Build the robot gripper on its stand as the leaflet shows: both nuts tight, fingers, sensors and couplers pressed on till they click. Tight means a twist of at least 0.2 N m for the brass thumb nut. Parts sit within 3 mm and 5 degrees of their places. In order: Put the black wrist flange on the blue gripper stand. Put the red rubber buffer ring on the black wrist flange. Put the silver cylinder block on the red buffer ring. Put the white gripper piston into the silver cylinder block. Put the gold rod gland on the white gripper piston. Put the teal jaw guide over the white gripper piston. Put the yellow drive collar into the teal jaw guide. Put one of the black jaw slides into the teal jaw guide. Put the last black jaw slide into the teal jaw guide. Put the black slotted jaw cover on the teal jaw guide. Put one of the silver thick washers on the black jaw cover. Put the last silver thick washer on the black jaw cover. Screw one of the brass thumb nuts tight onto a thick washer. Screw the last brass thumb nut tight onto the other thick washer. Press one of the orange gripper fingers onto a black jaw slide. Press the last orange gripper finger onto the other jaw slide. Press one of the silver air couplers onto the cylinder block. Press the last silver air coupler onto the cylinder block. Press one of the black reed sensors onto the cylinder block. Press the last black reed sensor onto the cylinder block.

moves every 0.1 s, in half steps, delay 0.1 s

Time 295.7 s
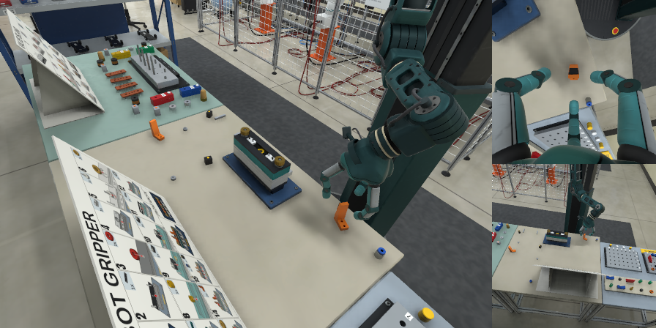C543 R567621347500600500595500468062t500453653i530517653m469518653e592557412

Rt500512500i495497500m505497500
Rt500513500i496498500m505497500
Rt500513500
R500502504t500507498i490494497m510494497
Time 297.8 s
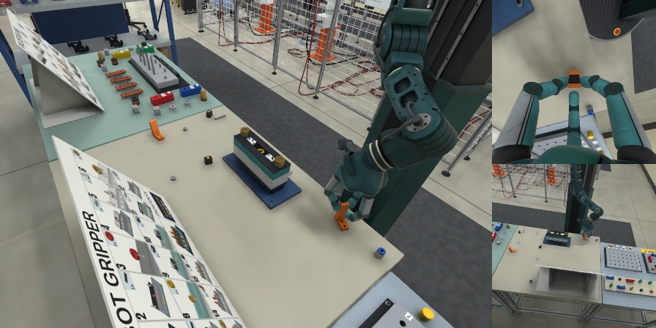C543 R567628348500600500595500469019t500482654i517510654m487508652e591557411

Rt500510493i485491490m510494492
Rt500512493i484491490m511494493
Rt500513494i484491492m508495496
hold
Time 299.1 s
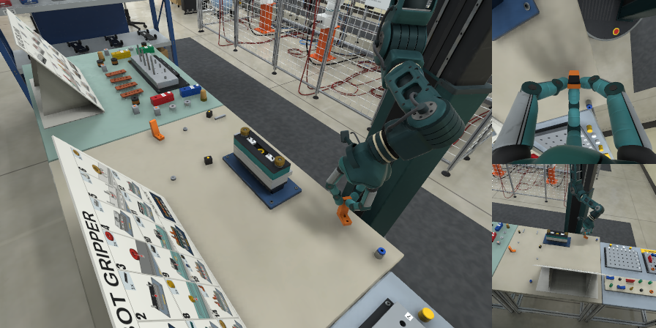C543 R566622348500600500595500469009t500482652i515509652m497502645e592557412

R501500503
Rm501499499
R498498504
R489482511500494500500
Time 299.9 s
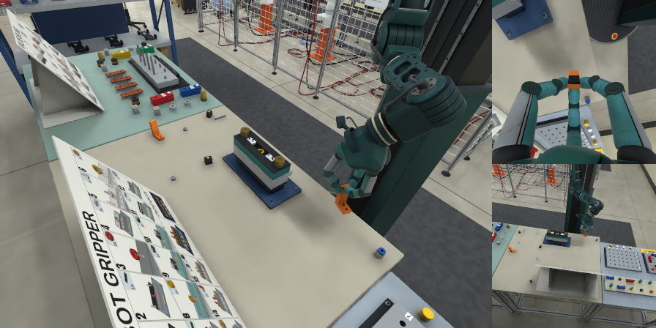C543 R562611351500600500598500480009t500482652i515509652m498501645e591558418

R443422544499474502500i486490492m502498499
R431440552499476502500i486490492
R420460558502482501500i486490492
R414480562502486501500i486490492
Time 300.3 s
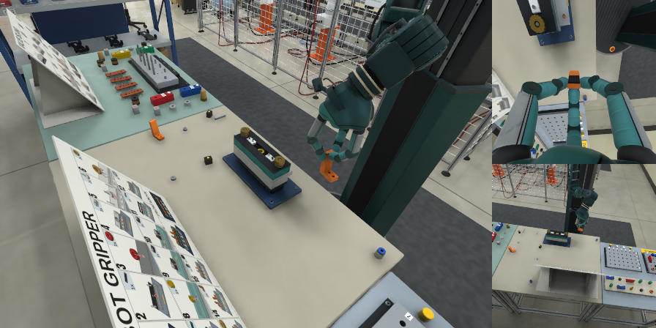C543 R548595361500600500600500498009t500482652i516509652m498501645e591559423

R411496565502490501500i486490492m502498498
R412504568501490503500i486490492m502498498
R416508563499490502500i486490492m502498498
R440520547500492500500i486490492m501498498
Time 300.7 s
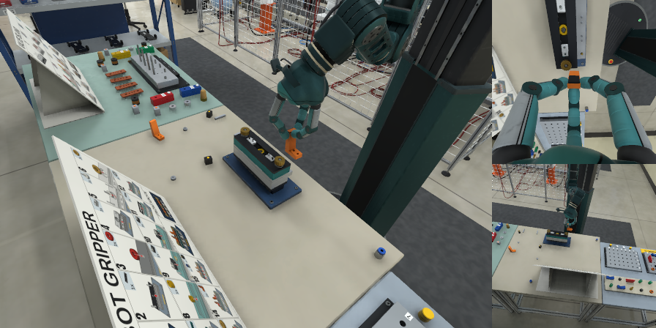C543 R529594374499600501600500506009t500482652i516509652m498501645e589559425

R467532528i486490492m501498498
R486528514501498503500i486490492m501498498
R495514507501498503500i486490492m502498498
R500506504i486490492
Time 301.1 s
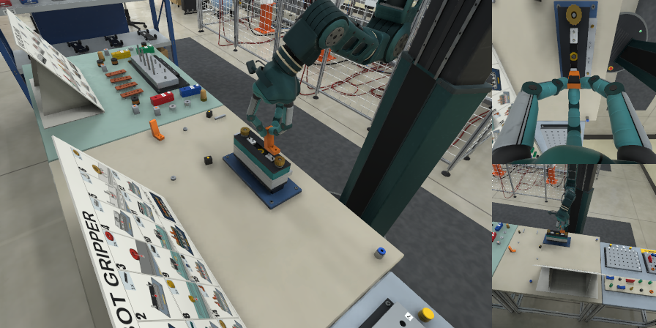C543 R522599380499600501600500509009t500482652i516509652m498501644e589559425

R504502502i486489492m501498499
Ri487489492m501498499
Ri487489492m501498499
Ri487489492m502498498
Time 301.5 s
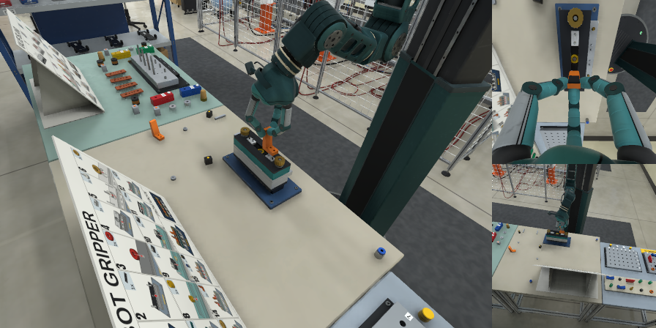C543 R521599380499600501600501510009t500482652i516509652m498501644e589559425

Ri487489492m502498498
Ri487489492m502498498
Ri487489492m501498499
Ri487489492m501498499
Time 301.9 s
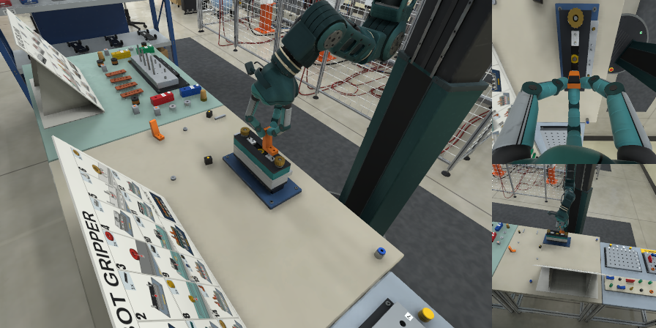C543 R521599380499600501600501510009t500482652i516509652m498501644e590559425

Ri487489492m501498499
Ri487489492m501497498
Ri487489492m501497498
R507500499i487489492m501497498
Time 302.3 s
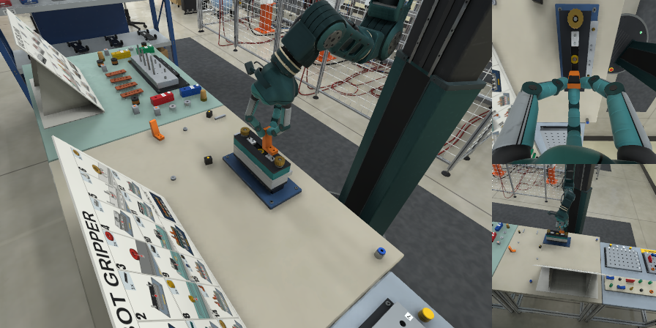C543 R521599380499600501600501510009t500482652i516509652m498501644e590559425

R510500496i487489492m501497499
Ri487489492m501497499
R504500500i487488492m501497499
Ri487488493m501497499
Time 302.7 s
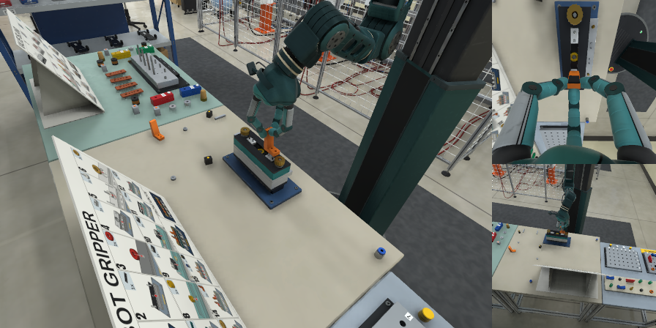C543 R523599379499600501600501510009t500482652i516509652m498501644e590559425

Ri488488492m501497498
Ri488488492m501497498
R500506506501500503500i487488492m501497498
R498510510503498503500i488488492m501497499
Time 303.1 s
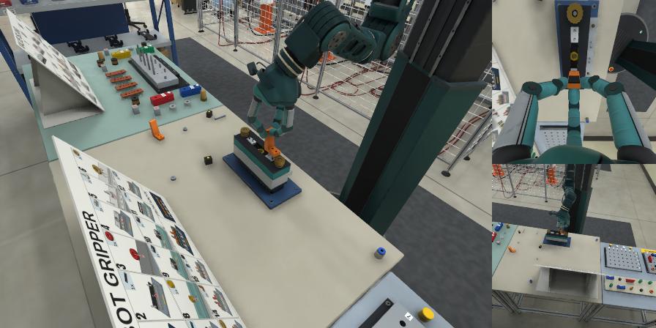C543 R522599379499600501600501510009t500482652i516509652m498501644e590559425

R498512510505498504500i488488492m501497499
R499508508i488488492m501497499
R500504504i488488492m501497499
Ri488488493m501497499
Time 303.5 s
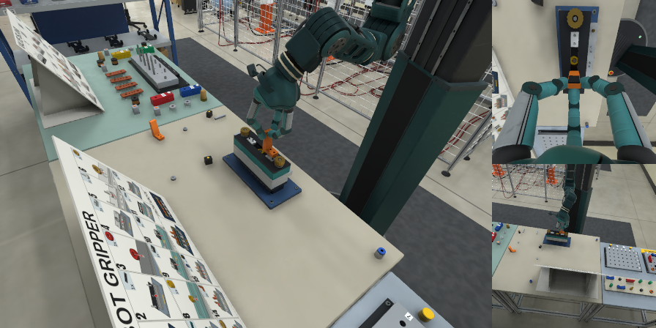C543 R522601380497600504599503511009t500482652i516509652m498501644e590559426

Ri488488493m501497499
Rt500513494i488488493m501497499
Ri488488492m501497498
Ri488487492m501497498
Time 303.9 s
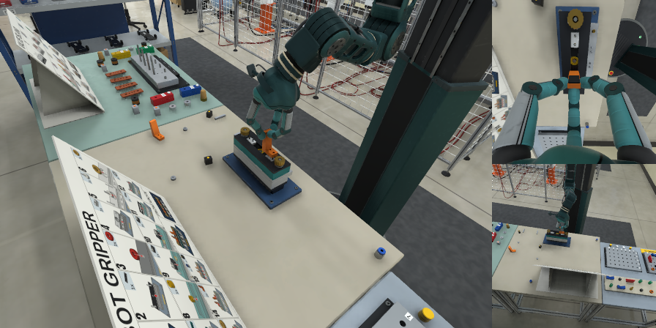C543 R522601380497600504599503511009t500482652i516509652m498501644e590559426

Ri488487492m501497499
Ri488487492m501497499
Ri488487492m501497499
Ri488487492m501497498
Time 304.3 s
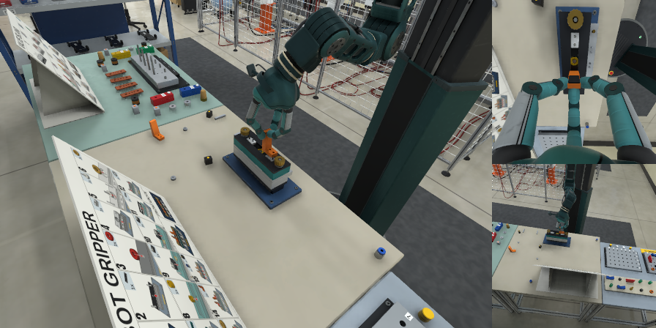C543 R522601380497600504599503511009t500482652i516509652m498501644e590559426

Ri488487492m501497499
Ri488487492m501497499
R501500503i488487492m501497499
R500500504i488487492m501497498
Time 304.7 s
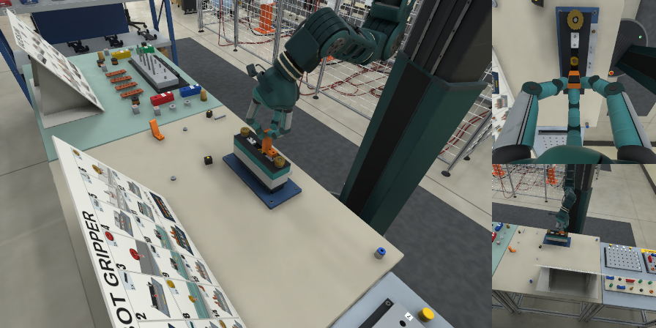C543 R521601380497600504599503511009t500482652i516509652m498501644e590559425

R500502504i488487492m501497498
Ri488487492m501497499
Ri488487492m500497499
Ri488487492m500497499
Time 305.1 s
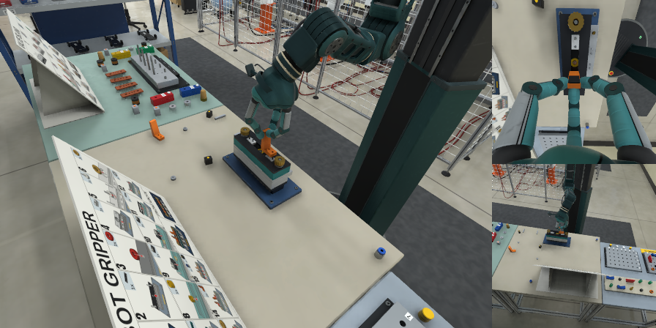C543 R521601381497600504599503511009t500482652i516509652m498501644e590559426

Ri488487492m501497499
R507502499501502503500i488487492m501497499
R508502497i488487492m501497499
R508504497i488487492m501497499
